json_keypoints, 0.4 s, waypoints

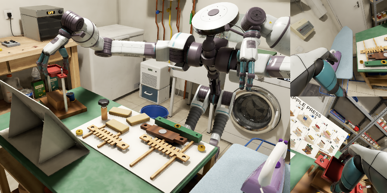R 753 -584 228, -3 -8 -100, 94 -35 0, 80, tips 21 9 153, 30 109 155, 6 109 155. L 514 251 286, 0 0 -100, -94 -34 0, 119, tips 21 14 152, 30 -130 154, 6 -130 154. Camera 1583 394 684, -78 -44 -44, -50 87 3
{"right": {"points": [756.1, -575.1, 347.8, 705.9, -566.4, 228.3, 799.3, -601.7, 228.2], "thumb": [21.1, 8.6, 153.4], "index": [30.4, 108.6, 154.8], "middle": [6.3, 109.3, 154.7]}, "left": {"points": [514.7, 251.7, 405.8, 449.1, 227.8, 286.0, 579.8, 275.1, 285.6], "thumb": [21.4, 13.5, 151.9], "index": [29.9, -129.6, 153.6], "middle": [5.8, -130.1, 154.5]}}

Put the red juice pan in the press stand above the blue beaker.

{"right": {"points": [754.7, -575.5, 266.9, 711.4, -569.6, 147.4, 790.8, -599.6, 147.2], "thumb": [23.0, 38.9, 150.3], "index": [29.8, 88.9, 153.8], "middle": [5.9, 96.6, 153.3]}, "left": {"points": [514.4, 251.8, 405.8, 448.8, 227.9, 286.0, 579.5, 275.2, 285.6]}}
